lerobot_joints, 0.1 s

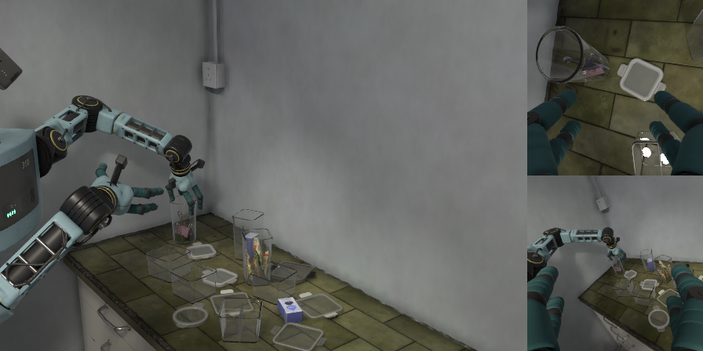R joints 37 48 -18 119 125 -63 70, 410 -65 464, 0 99 -13, 93 -5 -36, 112, tips 19 -66 131, 19 66 131, -19 66 131, -19 -66 131. L joints 28 100 -46 106 -110 78 -22, 357 587 194, -3 42 -91, 79 -54 -28, 78, tips 18 47 131, 19 -47 131, -19 -47 131, -19 47 131. Torso joints 818. Camera 873 -1295 896, -13 94 -30, 99 14 0
{"right_j1.pos": 36.7, "right_j2.pos": 47.6, "right_j3.pos": -17.8, "right_j4.pos": 118.9, "right_j5.pos": 124.6, "right_j6.pos": -63.2, "right_j7.pos": 69.6, "right_grip.pos": 100, "right_thumb_x.pos": 18.6, "right_thumb_y.pos": -65.8, "right_thumb_z.pos": 131.2, "right_index_x.pos": 18.6, "right_index_y.pos": 65.7, "right_index_z.pos": 131.2, "right_middle_x.pos": -18.6, "right_middle_y.pos": 65.7, "right_middle_z.pos": 131.2, "right_ring_x.pos": -18.6, "right_ring_y.pos": -65.7, "right_ring_z.pos": 131.2, "left_j1.pos": 28.3, "left_j2.pos": 100.5, "left_j3.pos": -46.0, "left_j4.pos": 105.8, "left_j5.pos": -110.3, "left_j6.pos": 78.0, "left_j7.pos": -21.5, "left_grip.pos": 70, "left_thumb_x.pos": 18.4, "left_thumb_y.pos": 47.4, "left_thumb_z.pos": 131.4, "left_index_x.pos": 18.6, "left_index_y.pos": -46.6, "left_index_z.pos": 131.1, "left_middle_x.pos": -18.6, "left_middle_y.pos": -46.5, "left_middle_z.pos": 131.2, "left_ring_x.pos": -18.6, "left_ring_y.pos": 46.6, "left_ring_z.pos": 130.9, "t1.pos": 818.0}

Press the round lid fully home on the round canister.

{"right_j1.pos": 36.7, "right_j2.pos": 47.6, "right_j3.pos": -17.8, "right_j4.pos": 118.9, "right_j5.pos": 124.6, "right_j6.pos": -63.2, "right_j7.pos": 69.6, "right_grip.pos": 100, "right_thumb_x.pos": 18.6, "right_thumb_y.pos": -65.8, "right_thumb_z.pos": 131.2, "right_index_x.pos": 18.6, "right_index_y.pos": 65.7, "right_index_z.pos": 131.2, "right_middle_x.pos": -18.6, "right_middle_y.pos": 65.7, "right_middle_z.pos": 131.2, "right_ring_x.pos": -18.6, "right_ring_y.pos": -65.7, "right_ring_z.pos": 131.2, "left_j1.pos": 27.1, "left_j2.pos": 91.4, "left_j3.pos": -44.4, "left_j4.pos": 118.1, "left_j5.pos": -126.2, "left_j6.pos": 87.4, "left_j7.pos": 8.8, "left_grip.pos": 87, "left_thumb_x.pos": 18.4, "left_thumb_y.pos": 60.4, "left_thumb_z.pos": 131.4, "left_index_x.pos": 18.6, "left_index_y.pos": -59.6, "left_index_z.pos": 131.1, "left_middle_x.pos": -18.6, "left_middle_y.pos": -59.5, "left_middle_z.pos": 131.2, "left_ring_x.pos": -18.6, "left_ring_y.pos": 59.6, "left_ring_z.pos": 130.9, "t1.pos": 817.9}
